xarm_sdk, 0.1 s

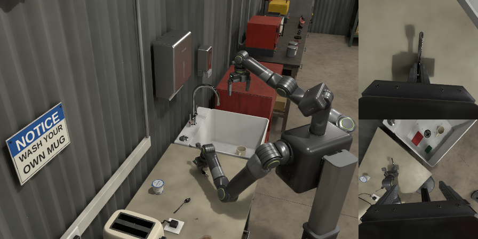R 596 87 492, 0 0 -100, 0 -100 0, 110. L 574 335 16, 37 3 -93, 6 -100 -1, 7. Camera -888 1104 1386, 78 -34 -52, -40 -92 -1
right.set_servo_cartesian([596.1, 86.7, 492.3, 179.8, 0.2, 0.0])
right.set_gripper_position(850)
left.set_servo_cartesian([573.7, 334.9, 15.6, -179.7, -22.0, 3.5])
left.set_gripper_position(53)

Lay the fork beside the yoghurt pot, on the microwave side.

right.set_servo_cartesian([596.4, 87.0, 492.4, 179.8, 0.3, -0.1])
left.set_servo_cartesian([574.0, 334.8, 14.4, -179.7, -21.9, 3.4])
left.set_gripper_position(30)
